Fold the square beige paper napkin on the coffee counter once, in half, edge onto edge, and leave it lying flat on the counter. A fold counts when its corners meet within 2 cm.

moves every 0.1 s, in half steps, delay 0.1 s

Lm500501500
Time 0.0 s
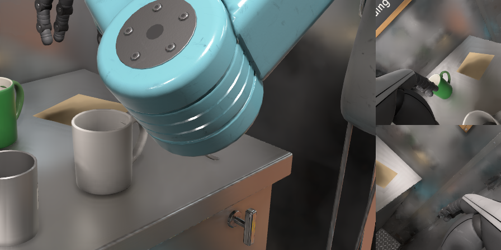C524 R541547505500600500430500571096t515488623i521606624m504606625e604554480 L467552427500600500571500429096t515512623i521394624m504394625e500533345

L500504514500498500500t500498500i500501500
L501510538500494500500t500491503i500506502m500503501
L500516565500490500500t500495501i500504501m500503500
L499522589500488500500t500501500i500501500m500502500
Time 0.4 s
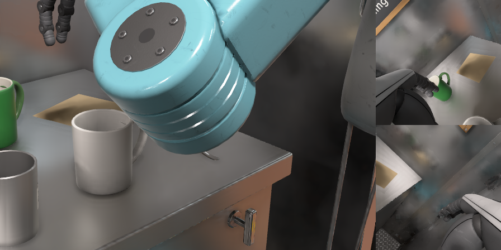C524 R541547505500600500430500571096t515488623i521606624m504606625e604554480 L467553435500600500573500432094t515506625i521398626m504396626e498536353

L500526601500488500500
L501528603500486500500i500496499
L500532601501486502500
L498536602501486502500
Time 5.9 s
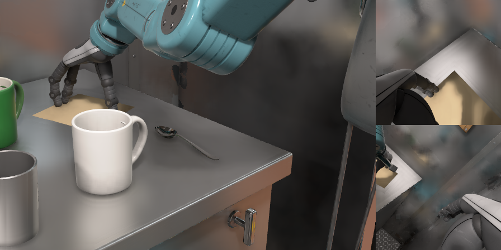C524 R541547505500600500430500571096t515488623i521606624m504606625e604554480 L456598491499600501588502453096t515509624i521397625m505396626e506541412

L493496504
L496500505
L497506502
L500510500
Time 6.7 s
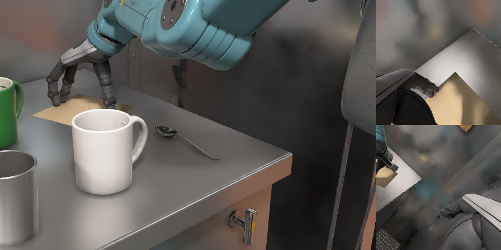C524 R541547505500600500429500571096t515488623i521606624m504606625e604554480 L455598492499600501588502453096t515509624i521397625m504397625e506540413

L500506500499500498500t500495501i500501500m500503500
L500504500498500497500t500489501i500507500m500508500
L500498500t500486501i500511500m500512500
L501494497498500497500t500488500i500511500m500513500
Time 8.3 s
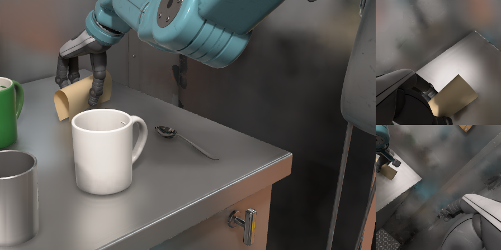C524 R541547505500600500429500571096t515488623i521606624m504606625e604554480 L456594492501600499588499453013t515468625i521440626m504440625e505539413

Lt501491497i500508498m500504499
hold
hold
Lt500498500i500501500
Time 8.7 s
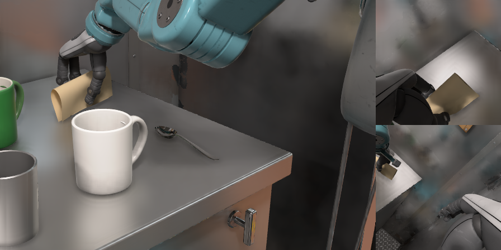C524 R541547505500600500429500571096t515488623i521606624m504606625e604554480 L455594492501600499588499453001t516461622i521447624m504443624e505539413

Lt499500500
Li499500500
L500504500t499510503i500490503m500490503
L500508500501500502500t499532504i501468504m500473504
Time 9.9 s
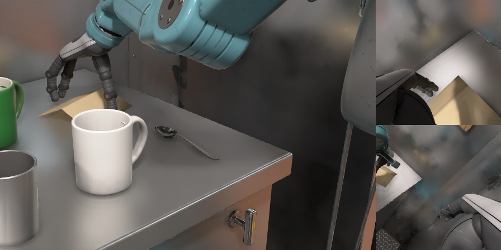C524 R541547505500600500430500571096t515488623i521606624m504606625e604554480 L455595492500600500588500453096t515512623i521394624m504394625e505540413

hold
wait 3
L500502500500498500500t500490502i500503501m500504500
L498506501500496500500t500485502i500509501m500509500
L499510503t500484501i500511501m500512500
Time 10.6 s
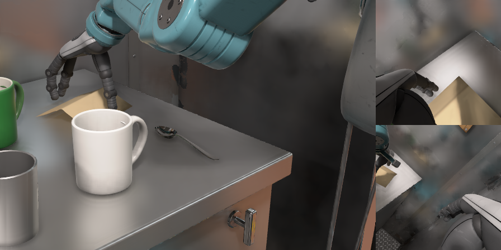C524 R541547505500600500430500571096t515488623i521606624m504606625e604554480 L455595492500600500589500454096t515507624i521396625m504396625e505540413

L501510502t500488500i500512500m500512500
Lt500489500i500511500m500512500
Lt500487500i500511500m500512500
L500496500t500485500i500511500m500512500
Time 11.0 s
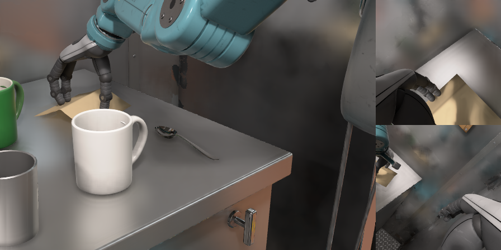C524 R541547505500600500430500571096t515488623i521606624m504606625e604554480 L455596492500600500589500455063t515490625i521412626m504412625e505540414

L500494500t500488500i500511500m500512500
L499492498t500491500i500512500m500512500
L500490500t500491500i500512500m500512500
L500490500t500491500i500513500m500512500
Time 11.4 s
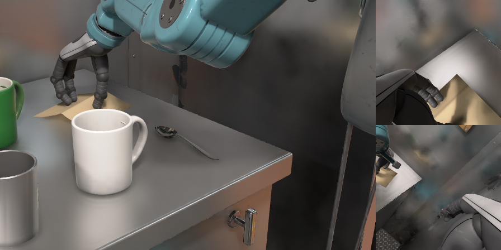C524 R541547505500600500429500571096t515488623i521606624m504606625e604554480 L455595492500600500589500455034t515476625i521426626m504427625e505540413

L500492500t500489500i500513500m500512500
L500494500t501499499i500502499m500501499
L500494500t501496499i500504499m500502499
L498494501t501496499i500503499m500502500
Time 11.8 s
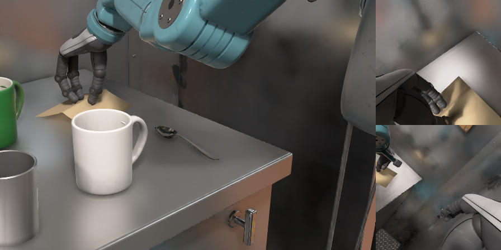C524 R541547505500600500429500571096t515488623i521606624m504606625e604554480 L456593492500600500589500455016t515468624i521437625m504437625e505540413

hold
L500498500m500502500
hold
hold
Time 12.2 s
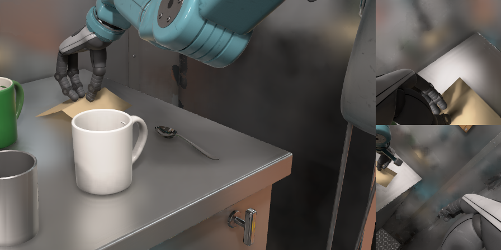C524 R541547505500600500429500571096t515488623i521606624m504606625e604554480 L455593492500600500589500455008t516464624i521441625m504439625e505540413

hold
L500496500500498500500t499503501i500497501m500497501e493496497
L500492500500496500500t499517502i500484502m500484502
Lt499532502i500470502m500476502
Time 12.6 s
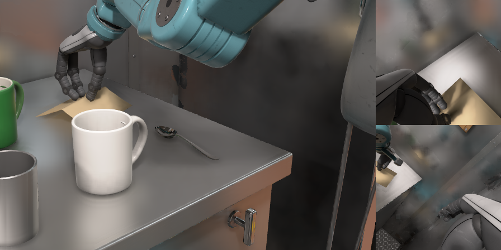C524 R541547505500600500430500571096t515488623i521606624m504606625e604554480 L455592492500600500590500456017t515468625i521436626m504435626e504539413

L503500501500498500500t500534500i500470500m500474500
L503504501i500479499m500482499
L500506500i500491498m500488498
L500506500501500502500
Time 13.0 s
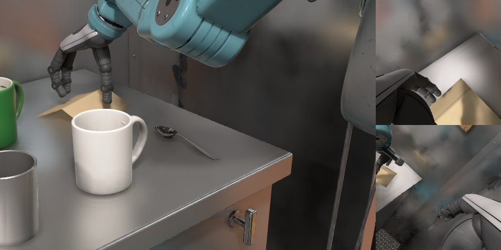C524 R541547505500600500430500571096t515488623i521606624m504606625e604554480 L456592492500600500590500457078t515500625i521406626m504408626e504539413

L500506500
L500508500i500499500
L500508500
L500508500
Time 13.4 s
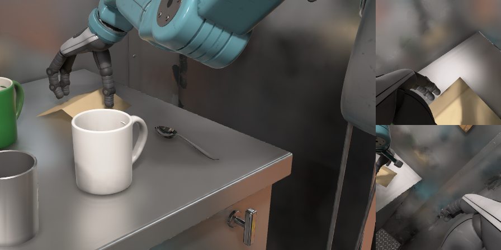C524 R541547505500600500429500571096t515488623i521606624m504606625e604554480 L456594492499600500590501457082t515502625i521405625m504405625e505539413

L500510500
L500512500
L500514500
L500516500
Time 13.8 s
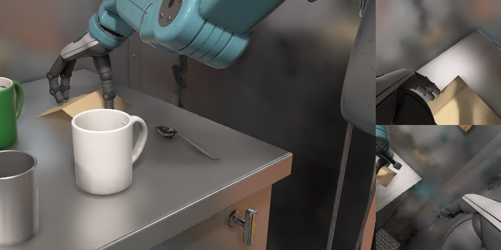C524 R541547505500600500430500571096t515488623i521606624m504606625e604554480 L456596492499600500590501457082t515502625i521405625m504405625e505540414

L500516500
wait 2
Lt500499500
hold
L500502500
L500492500m500500501
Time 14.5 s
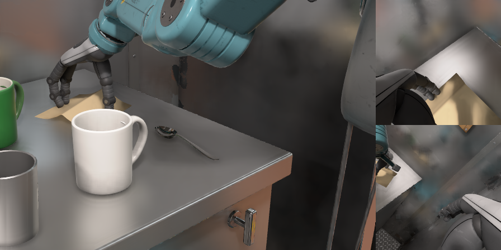C524 R541547505500600500430500571096t515488623i521606624m504606625e604554480 L456598492499600500590501457082t515502624i521405625m504405625e505540414

L500482500
L500482500
L500492500
hold
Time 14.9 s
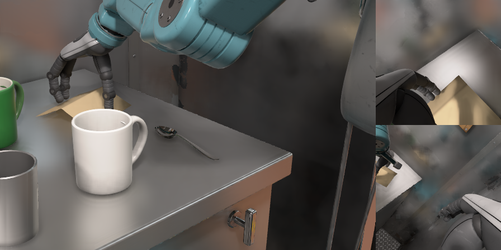C524 R541547505500600500430500571096t515488623i521606624m504606625e604554480 L456595492499600501590501457082t515502625i521405625m504405626e505540413

Lm500500499
Lt500498500i500503500m500502499
L500498500t500496500i500505500m500504500
Lt500496500i500505500m500505500
L500504500t500496500
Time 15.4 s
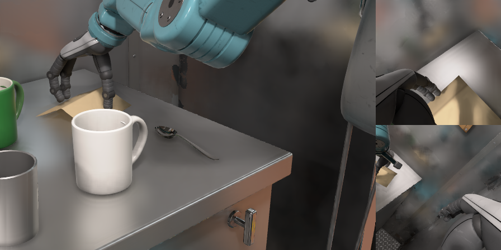C524 R541547505500600500430500571096t515488623i521606624m504606625e604554480 L456595493499600501590501457074t515498625i521409625m504409625e505540413

L500510500499500498500t500497500i500503500m500501500
L500516500t500499500i500501500m500501500
L500516500t500498500i500502500m500501500
L500512500t500494500i500505500m500503500
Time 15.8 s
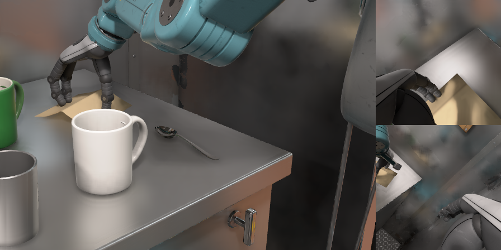C524 R541547505500600500430500571096t515488623i521606624m504606625e604554480 L455598492500600500590500457070t515496625i521411625m504410625e505539414

Lm500503500
Lm500503500
Li500502500m500503500
Lm500503500
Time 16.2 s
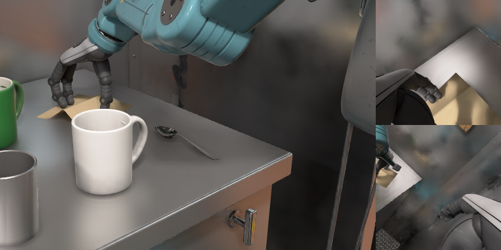C524 R541547505500600500429500571096t515488623i521606624m504606625e604554480 L455598493500600500590500457062t515492624i521416625m504413625e505539415

Lm500503500
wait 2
Lt500499500
Lt500497500i500502500m500502500
Lt500493500i500504500m500503500
L502500499t500489500i500506500m500505500
L502494499t501489499i500506500m500505500
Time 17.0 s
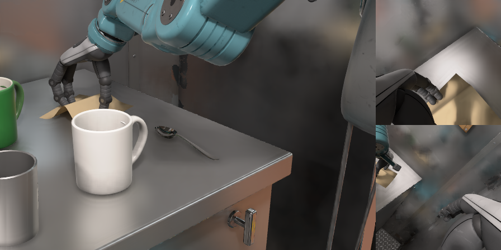C524 R541547505500600500430500571096t515488623i521606624m504606625e604554480 L456597493500600500590500457052t515486625i521421625m504418625e505539414

L499488498t501490499i500507500m500505500
L499484498t500492499i500507499m500506500
L500484500t500493499i500507499m500506499
L500484500t500494499i500506499m500506499
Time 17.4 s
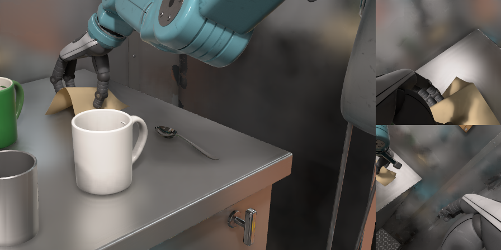C524 R541547505500600500430500571096t515488623i521606624m504606625e604554480 L456595492500600500590500457033t516476623i521429625m504425625e505539414

L498486501t500495499i500505499m500505499
L500488500t500495500i500504500m500504500
L500490500t500496500i500503500m500503500
L500494500t500496500i500503500m500503500
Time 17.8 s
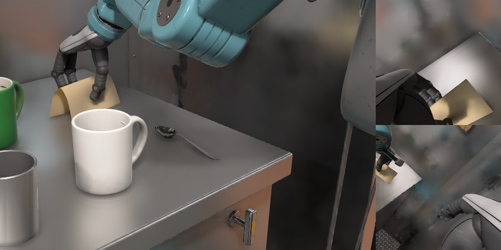C524 R541547505500600500429500571096t515488623i521606624m504606625e604554480 L456592492500600500590500457022t516470623i521434624m504431624e504539413

L500496500t500496499i500504499m500504500
Lm500504500
Lt500497499i500503500
Li500503500m500502500
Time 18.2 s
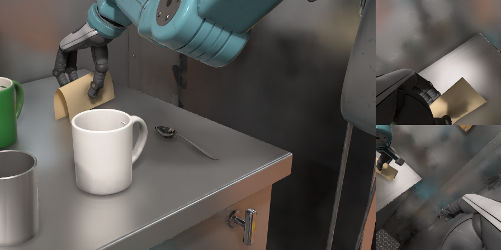C524 R541547505500600500429500571096t515488623i521606624m504606625e604554480 L456591492500600500590500457015t516466622i521438624m504435624e504539413

Lt500498500m500502500
Lt500498500i500502500m500502500
Lt500497500i500502500m500502500
Li500502500m500502500
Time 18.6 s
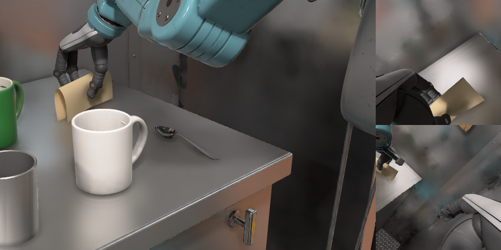C524 R541547505500600500429500571096t515488623i521606624m504606625e604554480 L456591492500600500590500457010t516464622i521441624m504437624e504539413

Lt500497500i500502500m500502500
Li500502500m500502500
Lt500498500i500502500m500502500
Lt500498500i500503500m500503500
Lt500498500
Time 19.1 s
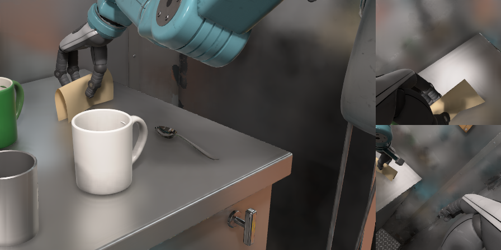C524 R541547505500600500429500571096t515488623i521606624m504606625e604554480 L456591492500600500590500457005t516461622i521443624m504440624e504539413

Lt500497500i500503500m500502500
Lt500497499i500503499m500502500
Lt500497499m500503500
Lt500497499i499503499
